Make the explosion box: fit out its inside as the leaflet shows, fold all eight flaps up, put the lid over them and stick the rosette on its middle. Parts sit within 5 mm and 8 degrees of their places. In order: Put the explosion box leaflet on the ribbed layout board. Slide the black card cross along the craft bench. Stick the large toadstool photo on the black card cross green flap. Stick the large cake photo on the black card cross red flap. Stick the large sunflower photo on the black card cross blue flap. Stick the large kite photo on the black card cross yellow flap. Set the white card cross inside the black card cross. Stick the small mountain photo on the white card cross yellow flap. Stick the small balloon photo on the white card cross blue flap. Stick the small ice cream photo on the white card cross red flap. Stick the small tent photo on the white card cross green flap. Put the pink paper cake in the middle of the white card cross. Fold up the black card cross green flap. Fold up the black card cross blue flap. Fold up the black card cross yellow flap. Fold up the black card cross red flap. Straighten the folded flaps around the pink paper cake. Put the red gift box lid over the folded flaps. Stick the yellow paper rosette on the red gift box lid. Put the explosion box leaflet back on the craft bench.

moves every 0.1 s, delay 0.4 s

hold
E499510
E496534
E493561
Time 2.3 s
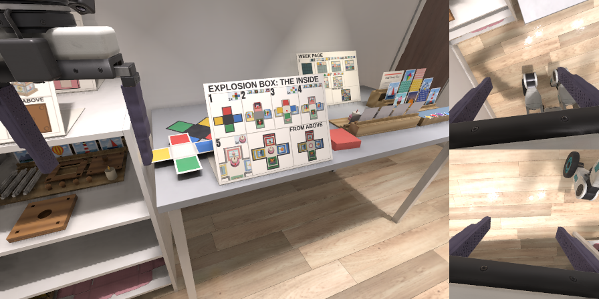C534 R637558287500600500401500487128e562498292 L454547307500600500599500513128e398514270 E492533

E491576
E492569
E495544
hold
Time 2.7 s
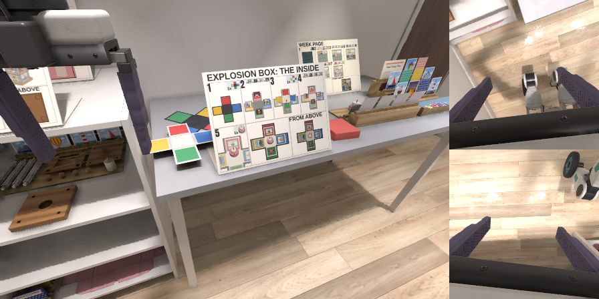C538 R637556289500600500401500486128e562496293 L453546307500600500599500514128e398512270 E492538

hold
hold
hold
hold
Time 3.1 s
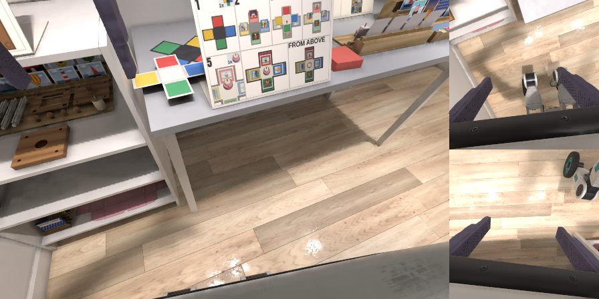C554 R635550296500600500402500483128e560490298 L451540308500600500598500517128e396506269 E490553

hold
R500499500 L500499500
R500496500e500496500 L500496500e500496500
R500491500e500490500 L500491500e500490500
R500485500e500484500 L500485500e500484500
R500480500e500480500 L500480500e500480500
R500475500e500478499 L500475500e501477500
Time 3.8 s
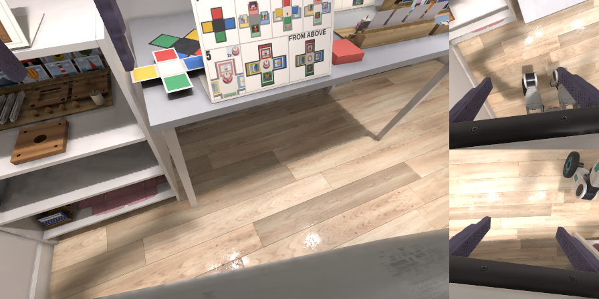C554 R634550296500600500402500482128e560490298 L451539309500600500598500518128e396506269 E490554

R500474500e500478499 L500474500e502477500
R500477500e500479499 L500477500e501479500
R500480500e500480500 L500479500e500480500
R500481500e500480501 L500481500e500481500
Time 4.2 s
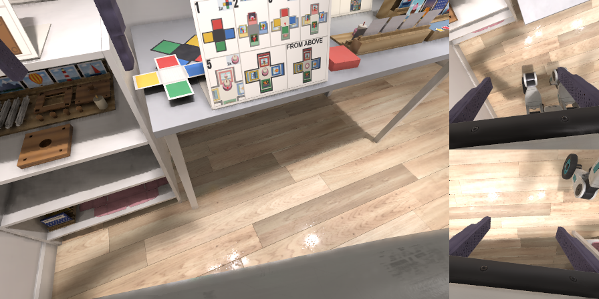C554 R634549296500600500402500482128e560491298 L451539309500600500598500518128e396506269 E490554

R500481500e500480501 L501481500e500480500
R500480500e500479500 L500480500e500479500
R500479500e500479500 L500479500e500479500
R500479500e500479500 L500479500e500479500
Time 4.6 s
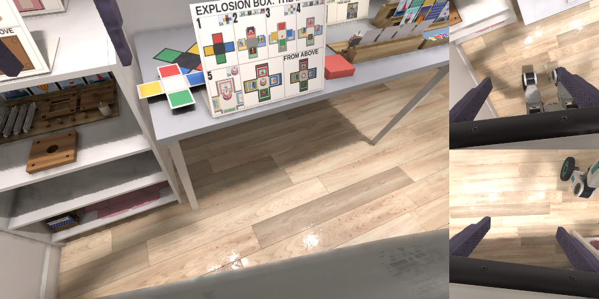C554 R634548296500600500402500482128e560490298 L451537309500600500598500517128e397506269 E490554

R500479500e500479500 L500479500e500479500
R500480500e500479500 L500480500e500479500
R500479500e500479500 L500479500e500479500
R500479500e500479500 L500479500e500479500
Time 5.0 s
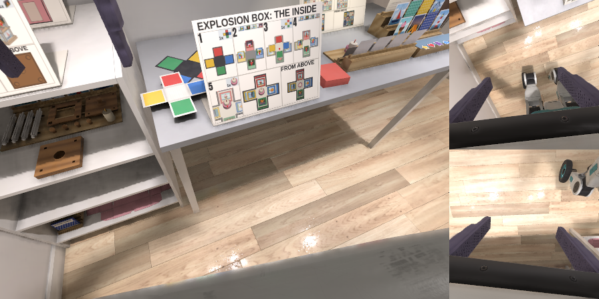C554 R634548296500600500402500482128e560490298 L451538309500600500598500517128e397506269 E490554

R500479500e500479500 L500479500e500479500
R500482500e500480501 L500481500e499480500
R500486500e500481502 L500486500e498482500
R500491500e500488501 L500492500e498489500
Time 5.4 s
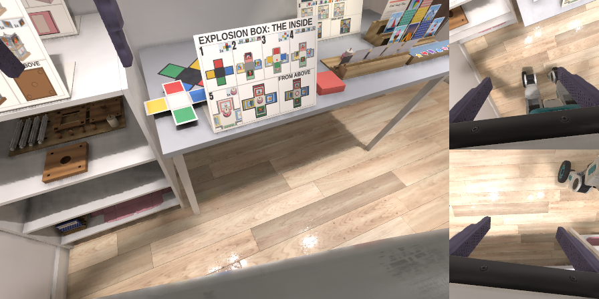C554 R634548296500600500402500482128e560490298 L451538309500600500598500518128e397506269 E490554

hold
hold
hold
hold
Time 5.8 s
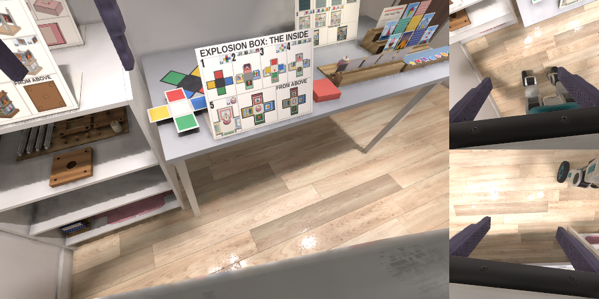C554 R634550296500600500402500482128e560491299 L451539309500600500598500517128e396506269 E490554

hold
B500500499
B503500495
B508500489
B513500482
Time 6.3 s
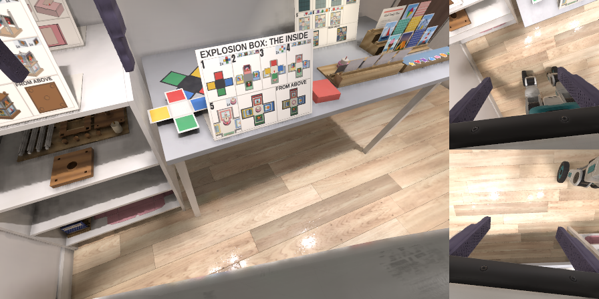C554 R634550296500600500402500482128e560490299 L451539309500600500598500517128e396505269 E490554

B517500474
R501500500 L501500501 B521499467
B525499461
B529499454
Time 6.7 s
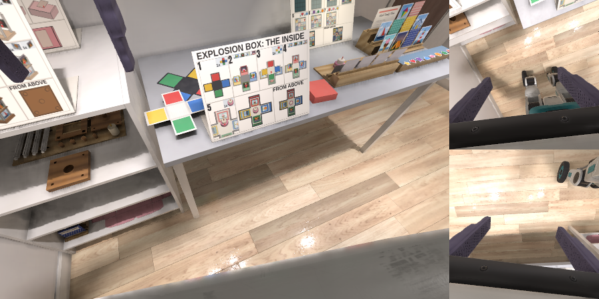C554 R634550296500600501402500482128e559490299 L451539309500600500598500517128e396506268 E490554

B533498448
B537498443
R501501500 B541498438
L501500501 B543498433
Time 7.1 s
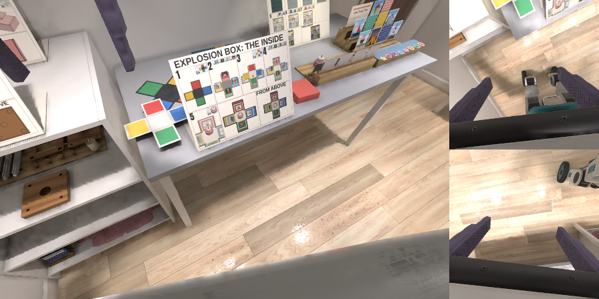C554 R635550296500600501402500482128e558490298 L451539309500600500598500517128e396505266 E490554

B546497429
B548496426
B550496423
B551496420
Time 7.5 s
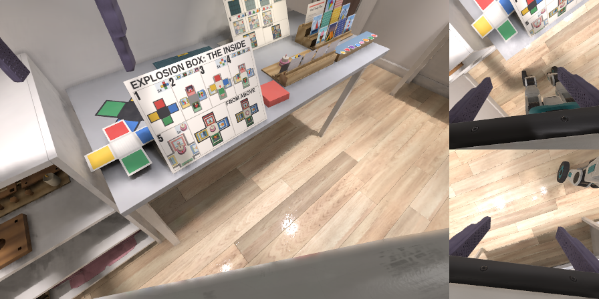C554 R635550296500600501402500482128e558490298 L451539309500600500598500517128e396505264 E490554

B553496418
R501500499 B553496417
B554496417
B554496417
